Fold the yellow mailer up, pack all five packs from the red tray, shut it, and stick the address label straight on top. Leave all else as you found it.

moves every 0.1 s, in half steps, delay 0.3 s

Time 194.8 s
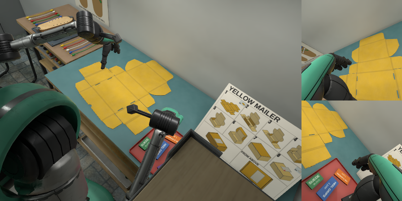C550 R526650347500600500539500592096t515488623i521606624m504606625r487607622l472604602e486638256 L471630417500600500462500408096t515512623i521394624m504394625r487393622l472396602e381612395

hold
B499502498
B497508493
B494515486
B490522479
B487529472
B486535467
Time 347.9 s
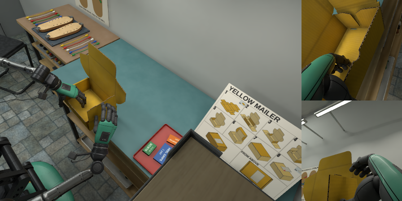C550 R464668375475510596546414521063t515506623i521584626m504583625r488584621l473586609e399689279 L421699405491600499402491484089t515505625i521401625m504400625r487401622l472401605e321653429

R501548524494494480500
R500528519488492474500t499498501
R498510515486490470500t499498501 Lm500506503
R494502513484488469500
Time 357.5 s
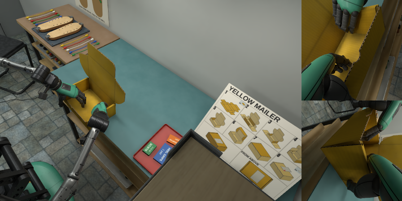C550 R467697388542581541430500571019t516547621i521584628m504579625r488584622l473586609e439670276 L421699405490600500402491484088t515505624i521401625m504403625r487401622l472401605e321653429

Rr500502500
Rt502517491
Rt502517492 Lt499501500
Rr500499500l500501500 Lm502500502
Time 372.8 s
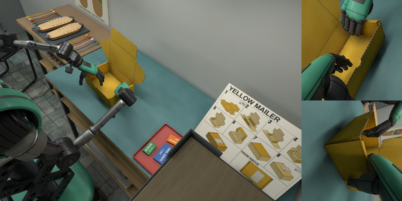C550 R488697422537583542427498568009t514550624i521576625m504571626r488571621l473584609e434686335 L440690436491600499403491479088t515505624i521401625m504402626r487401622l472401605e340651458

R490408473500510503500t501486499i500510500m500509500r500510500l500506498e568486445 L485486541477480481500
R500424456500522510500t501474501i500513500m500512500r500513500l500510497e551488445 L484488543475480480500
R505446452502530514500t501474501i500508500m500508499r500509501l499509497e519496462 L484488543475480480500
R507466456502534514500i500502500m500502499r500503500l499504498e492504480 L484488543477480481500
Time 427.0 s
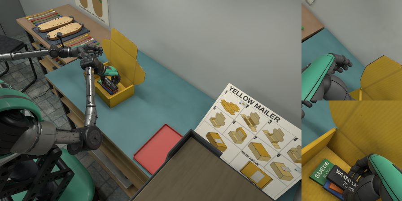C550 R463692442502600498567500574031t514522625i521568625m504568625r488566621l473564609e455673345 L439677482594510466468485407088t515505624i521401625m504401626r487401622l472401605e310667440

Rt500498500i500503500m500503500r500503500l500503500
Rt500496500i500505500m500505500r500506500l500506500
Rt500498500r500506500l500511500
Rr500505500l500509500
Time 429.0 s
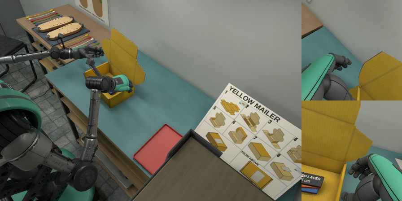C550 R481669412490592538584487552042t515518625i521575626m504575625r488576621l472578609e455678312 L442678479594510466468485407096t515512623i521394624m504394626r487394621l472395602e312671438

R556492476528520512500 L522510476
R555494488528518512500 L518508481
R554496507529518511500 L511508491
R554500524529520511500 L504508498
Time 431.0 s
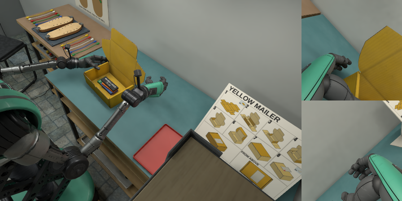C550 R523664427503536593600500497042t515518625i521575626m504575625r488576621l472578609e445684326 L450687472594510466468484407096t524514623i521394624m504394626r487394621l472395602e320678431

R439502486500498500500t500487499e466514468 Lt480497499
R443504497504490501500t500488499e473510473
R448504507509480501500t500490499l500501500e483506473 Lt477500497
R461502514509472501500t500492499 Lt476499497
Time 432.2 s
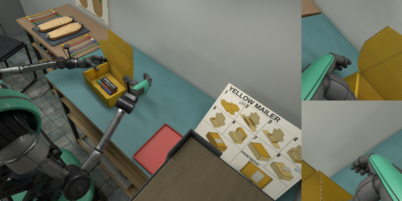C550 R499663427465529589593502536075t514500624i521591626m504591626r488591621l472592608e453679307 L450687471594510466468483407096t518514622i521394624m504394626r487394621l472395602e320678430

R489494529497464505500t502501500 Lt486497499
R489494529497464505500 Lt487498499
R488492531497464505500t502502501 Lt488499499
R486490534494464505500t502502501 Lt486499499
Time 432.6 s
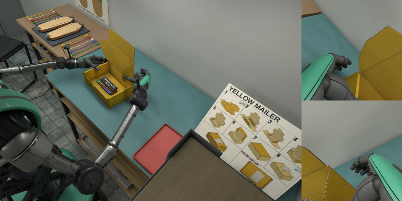C550 R496663432441529576580506560076t514499624i521591626m504591626r488591621l472592608e464672311 L449687471594510466468483407096t521513623i521394624m504394626r487394621l472395602e320678430

R483488537492466504500t502503501 Lt487498499
R479482547490468500500 Lt488498499
R477478553488470499500t502503500 Lt490498500
R486484537491482499500
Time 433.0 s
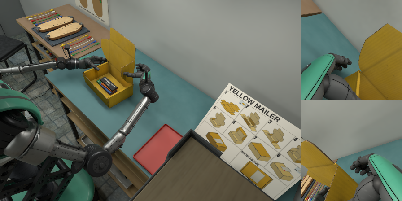C550 R493661438422528556560510579075t515501624i521591626m504591626r488591621l472592608e469667324 L449688471594510466468483407096t523513622i521394624m504394626r487394621l472395602e320678430

Rt502503500 Lt490498500
hold
Lt489497500
hold
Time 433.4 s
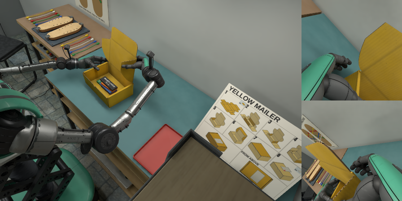C550 R488657446412530536542516589074t515502624i521591626m504591626r488591621l472592608e473658340 L449688471594510466468483407096t524513622i521394624m504394626r487394621l472395602e320678430

Rt502503501
hold
Rt501502500i500498500m500497500r500497500l500493501
R502500501t500499500i500496500m500495500r500495500l500491501
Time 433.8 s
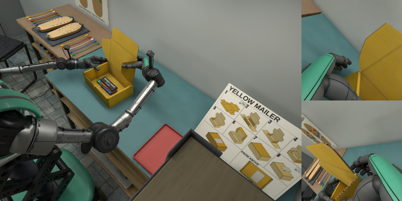C550 R489657446412531536542516589073t515502624i521591626m504591626r488591621l472592608e473658340 L450688471594510466468484407096t524512623i521394624m504394626r487394621l472395602e320678430

R504500501r500495500l500492501 Lt489497500
R507500500t500499500i500496500m500495500r500495500l500494500
R507502500i500496500m500495500r500495500l500494500 Lt489496500
R504502501t500501500i500496500m500495500r500495500l500495500
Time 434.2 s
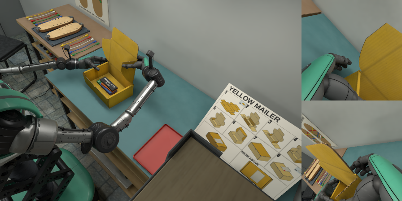C550 R489657446412531536542516589071t515502624i521589626m504588626r488588621l472586609e473658340 L449688471594510466468484407096t524512622i521394624m504394626r487394621l472395602e320678430

R504500501t500501500i500496500m500495500r500495500l500494500
R506500499i500496500m500495500r500495500l500494500
R506500499i500495500m500494500r500495500l500495500
R503500500i500495500m500494500r500495500l500495500
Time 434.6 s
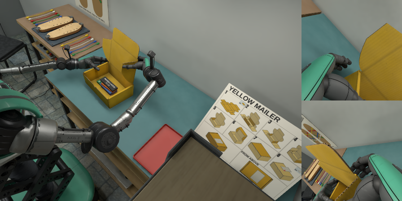C550 R490657445412531536542516589068t515500624i521584626m504582626r488582621l472578609e473657340 L450688471594510466468484407096t524511622i521394624m504394626r487394621l472395602e320678430

R500500500i500495500m500494500r500495500l500495500
Ri500494500m500494500r500495500l500495500
R499502502i500494500m500494500r500495500l500495500
R497502500i500494500m500494500r500495500l500495500
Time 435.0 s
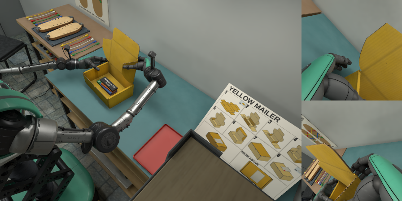C550 R490657445412531536543516589062t514499624i521578626m504575626r488576621l472572609e473657340 L450688471594510466468484407096t524511622i521394624m504394626r487394621l472395602e320678430

Ri500494500m500494500r500496500l500495500
R500502500i500494500m500494500r500496500l500495500
R498502499i500494500m500494500r500496500l500495500
Ri500494499m500499499r500496500l501495500
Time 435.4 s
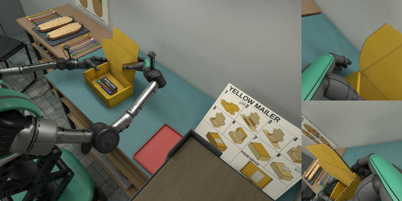C550 R490657445412531536543516589055t514499624i521571626m504568626r488570621l472565609e473658339 L450688471594510466468484407096t524511622i521394624m504394626r487394621l472395602e320678430

Ri500493499r500496500l501495500
Rt501508501i500497499m500497499r500494500l500499500
Rt501521500i500491497m501493498r500493500l500501500
Rt502534498i500486495m501490497
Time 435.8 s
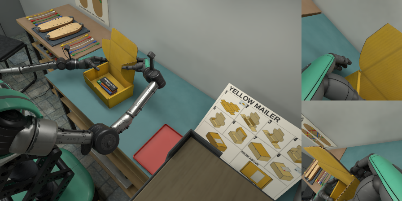C550 R490657444412531536543516589050t514499624i521564626m504563626r488565621l472559609e473658338 L450688471594510466468484407096t524511622i521394624m504394626r487394621l472395602e320678430

Rt502533496i500484494m501491496
Rt502527494i499483494m500487496r500498500l500499500
R503500502t501520493i498479494m500483496r500493500l500494500
Rm501485497r500491500l500491500
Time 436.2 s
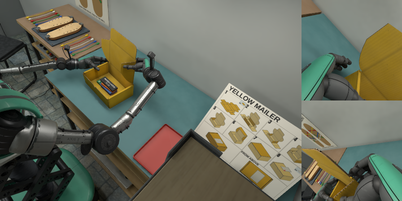C550 R490658444412531536543516589029t515514625i521558624m504558624r488557621l472558609e473658339 L450688471594510466468484407096t524511622i521394624m504394626r487394621l472395602e320678430

Rt501518494i498482494m500486496r500492500
Rt501523493m499488495
Rt502524492
R501500498t501513497i499493497m501495497r500501500
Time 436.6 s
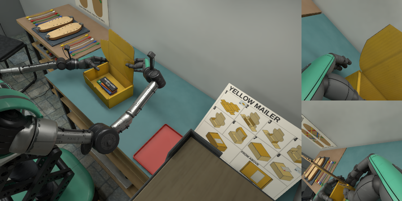C550 R490658445412531537543516589005t515526623i521546623m506547624r488551622l472553609e473658339 L450688471594510466468484407096t524512622i521394624m504394626r487394621l472395602e320679430

R503500495t499500500i500500499m499500500l500501500
R506500492t499499500i500503501m499502500r500502500l500502500
R509500491t499499500i500503500m499502500r500503500l500503500
R517502483500506503500t500499499i500501498m499502499r500503500l500504500
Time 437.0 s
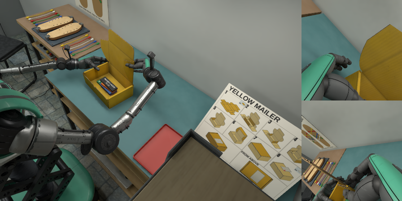C550 R490658445413531538544516588005t515525623i521544624m505546625r488547622l472549609e473658338 L450688471594510466468484407096t524512622i521394624m504394626r487394621l472395602e320679430

R533504464504520505500t500499499i500503499m499503499r500504500l500504500
R542508449507532505500t500495500i500516499m500511500r500513501l499511500
R542508444507536505500t500489500i501525500m500521501r500522500l500519500
R535512447507536505500t500485501i499530501m500524501r500525500l500519501 L498502499
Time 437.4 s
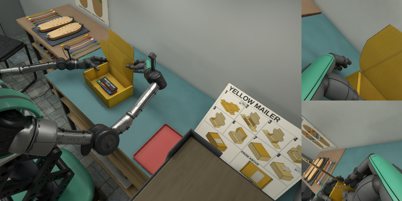C550 R492657442413530539545516588012t515521624i522547625m504549625r488550622l472552609e473659337 L450688471594510466468484407096t524512622i521394624m504394626r487394621l472395602e320679430

R520520451508536506500t500484501i499523502m501523501l500520501 L494488501503502500500
R509526453507536507500t500484500i499519501m501521500r500515500l500518500 L492476504
R506526450507536507500t500484499i500516500m501520500r500516500l501517497 L491468506501502498500t493498500
R501528454507536505500t500487499i500517500m500519500r500517500l501514496 L489464509503502500500t498500501
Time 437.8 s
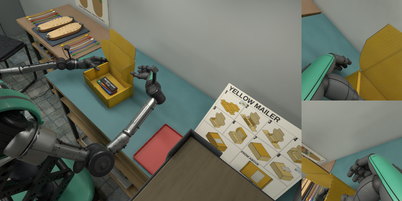C550 R501659432425526561565514574044t515511624i522571624m503568625r488571622l472570610e470666320 L449688471594510466468484407096t523511622i521394624m504394626r487394621l472395602e320678430

R493536461507536505500i500513500m500518500r500520499l501513494 L481464516503500502500t502503501
R479546478508536506500 L466466530505494506500t502504500
R461558497508536506500i500505499r500509499 L449468545510488510500t499503499
R454558509507534505500r500503500l499506497 L444468561512484514500t500502499
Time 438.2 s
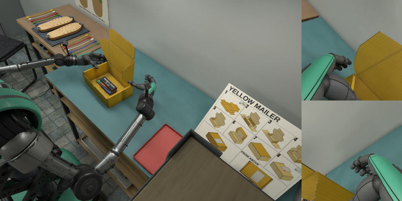C550 R503665422444519581583514554089t515491623i521596625m504594626r488592622l473591609e461672303 L448682472593511465467485407096t513508623i521394624m504394626r487394621l472395602e318677431

R460552515507528505500l498506497 L455468574514482515500e489488512
R470542518505520503500 L481468582512484514500e514488525
R479528519 L513466588511484513500e549492535
R482520522 L536462592511484513500
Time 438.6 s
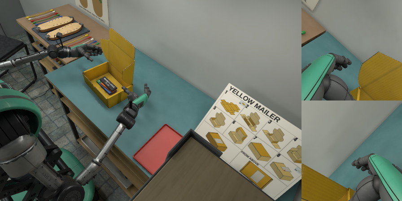C550 R497676420467513593594515531096t515488623i521604625m504606625r487607621l473600605e444681297 L438675482594519473475489404096t514512623i521394624m504394626r487394621l472395602e313676431

R482516522 L540458592512484514500
R483522517 L545464568510488510500
R489534509 L554482524505494506500
R496532502 L548494498
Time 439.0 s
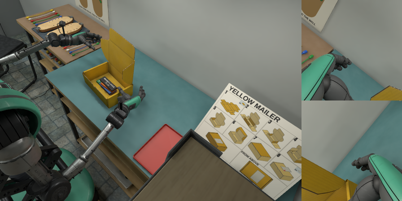C550 R492682424475510596596515523096t515488623i521604625m504606625r487607622l472604602e432686304 L439668501594530487487496401096t515513622i521394624m504394626r487394621l472395602e321673438

R500522500 L527498493500498500500
Rt491501500
hold
Rt488502501
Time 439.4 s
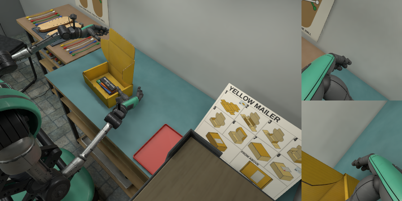C550 R490687427475510596596516523096t523487623i521604625m504606625r487607622l472604602e432687305 L449663509593536493493500400096t515513622i521394624m504394626r487394621l472395602e335671442

Rt486503501
Rt485504501
Rt483505501 L504502501
Rt481505500
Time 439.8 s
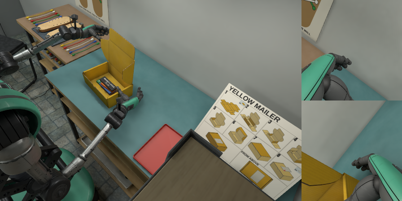C550 R490687427475510596596516523096t525486622i521604625m504606625r487607622l472604602e432687305 L450663509593535494493500400096t515513622i521394624m504394626r487394621l472395602e336671442

Rt480506500
Rt479506500
Rt479506499
Rt479507499
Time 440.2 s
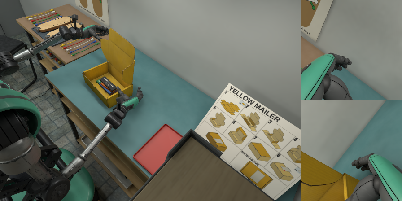C550 R490687427475510596596517523096t522486623i521604625m504606625r487607622l472604602e432687305 L450663509593535494493500400096t515513622i521394624m504394626r487394621l472395602e336672442

Rt478507499
R500518500
Rt479506498
Rt480507499
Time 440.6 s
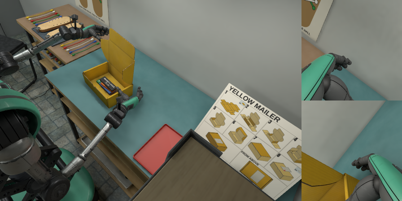C550 R490686427475510596596517523096t518487623i521604625m504606625r487607622l472604602e431687306 L450663509593535494493500400096t515513622i521394624m504394626r487394621l472395602e336672442

hold
hold
Rt482506499
Rt482506499
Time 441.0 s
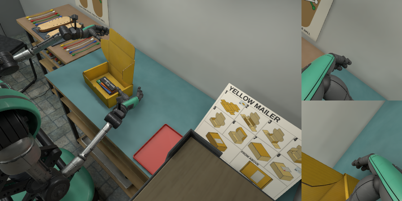C550 R490686427475510596596517523096t517487623i521604625m504606625r487607622l472604602e431687306 L450663509593535494493500400096t515513622i521394624m504394626r487394621l472395602e336672442

Rt483506499
hold
Rt484506499
Rt486506500
hold
Rt487506500
Rt487506500
Rt487505500
Rt488504500
Rt489504500
Rt490504500
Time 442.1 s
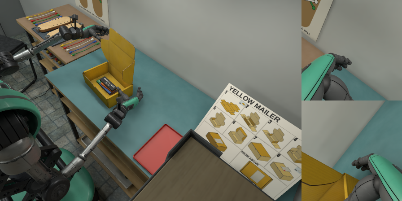C550 R490687427475510596596517523096t520489623i521604625m504606625r487607622l472604602e431687305 L450663509593535494493500400096t515513622i521394624m504394626r487394621l472395602e336672442

L502502501
Rt491503500
hold
Rt490502500
hold
Rt489502499
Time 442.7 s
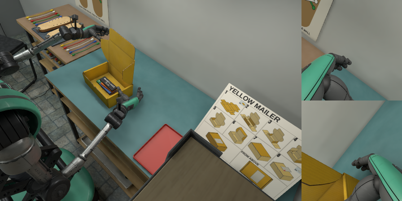C550 R490687427475510596596517523096t523490623i521604625m504606625r487607622l472604602e431687305 L450663509593535494493500400096t515513622i521394624m504394626r487394621l472395602e336672442

hold
Rt489502500
Rt492502501
Rt490501501
Rt490502500
hold
Rt489502500
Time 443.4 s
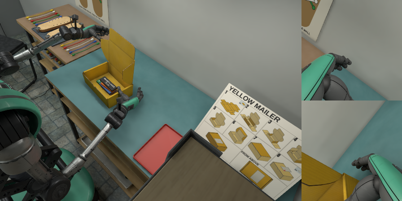C550 R491687427475510596596517523096t525492623i521604625m504606625r487607622l472604602e432687305 L450664509593535494493500400096t515513622i521394624m504394626r487394621l472395602e336672442

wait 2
Rt488502501
Rt487502500
hold
Rt487502500
Rt487502500
Rt486502500
hold
Rt486502500
Rt486502500
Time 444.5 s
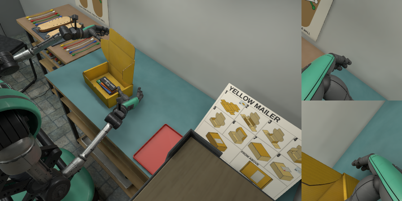C550 R490687427475510596596517523096t524492623i521604625m504606625r487607622l472604602e432687305 L450663509593535494493500400096t515513622i521394624m504394626r487394621l472395602e336672442

Rt485502500 L501500498t500491502i500506502m500502500r500503500l500502501
R497512500 L498502479t500488502i500512502m500508500r500509500l500506503
R496516499 L494504454i500514501m500512500r500513500l500508504
Rt485503500 L487506442t500494500m500511499r500511500
R496518499t485503500 L482504443t500495500i500502499m500504500l501504502
L481504444t500499500l501504502e469518471
L485502442500502500500t500495500i500503500m500502500
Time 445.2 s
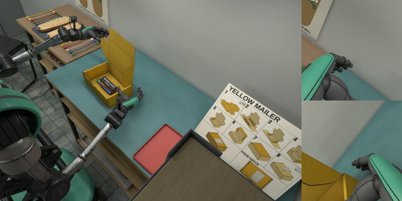C550 R490687427475510596596517523096t524491623i521604625m504606625r487607622l472604602e431687305 L449664504593535494493500400083t515502624i521406626m504401626r487402621l472401605e335674439

L492502443501510496500t500502500i500501500m500504500
L503502448500522490500
Rt481502499 L512502459497530490500t500506499
L516500470496534495500t500506499
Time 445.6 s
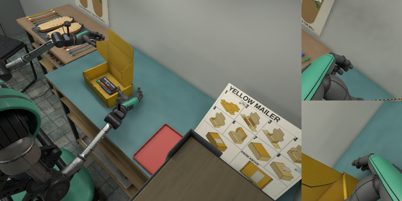C550 R490687427475510596596517523096t525492624i521604625m504606625r487607622l472604602e431687305 L444664492593535494493500400072t515495625i521409625m504406626r487408621l473406607e328678432

L519498480497538498500t500507499
L522496486496538499500t500507500
L523498492494536501500t500506500
Rt483502499 L525500493496536502500t501505500
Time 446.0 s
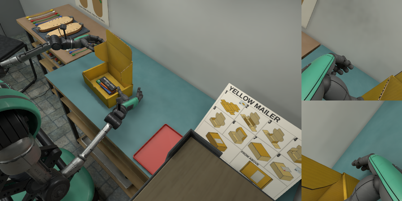C550 R490687427475510596596517523096t524491623i521604625m504606625r487607622l472604602e431687305 L446664482592530475474499403069t515494624i521410625m504409626r487408621l473407608e321674436

L525498493498536503500
L526496491496536502500
R497516500t484503500 L528496488496536502500t501501500
L530494489495536504500
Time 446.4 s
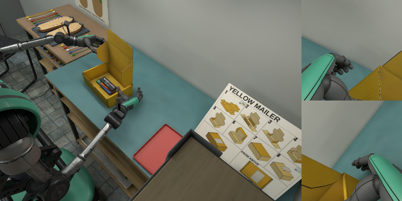C550 R490687427475510596596517523096t523491623i521604625m504606625r487607622l472604602e431687305 L450664478582528450449496414074t514499624i521410625m504409626r487408621l473407608e321662450

L530494489495538504500t501499500
L528494488495536504500t501498500
Rt484502499 L532492483497534505500
L537486479501534506500t502498500
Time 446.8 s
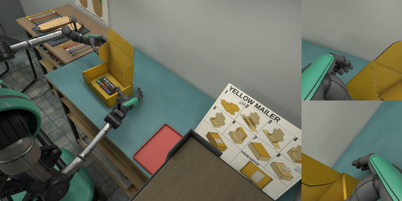C550 R490687427475510596596517523096t524491623i521604625m504606625r487607622l472604602e431687305 L455663475564528429427493432076t514501624i521410625m504409626r487408621l473407608e333661452

L543478474504534508500t502498500
Rt485502500 L545476471506530509500t502497500
Rt485502500 L532482479505518506500
Rt486503500 Lt502497500
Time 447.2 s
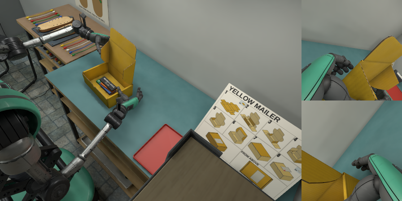C550 R490687427475510596596517523096t524492623i521604625m504606625r487607622l472604602e431687305 L459661471545527415413489451075t514499624i521410625m504409626r487408621l473407608e350656453

Rt489503500
Rt488502500
L503502502t502498501
Rt486501500
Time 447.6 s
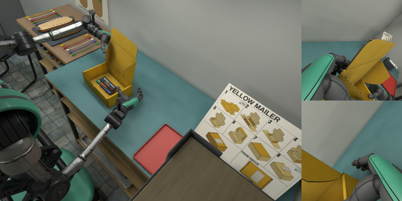C550 R490688427475510596596517523096t525491623i521604625m504606625r487607622l472604602e431687305 L466657466527532409406487467073t514498624i521410625m504409626r487408621l473407608e362648453

hold
Rt485502500
Rt483502500 Lt501499500i500501500r500501500
R497514500 L502500501t499500500i500505500m500505500r500506500l500504501
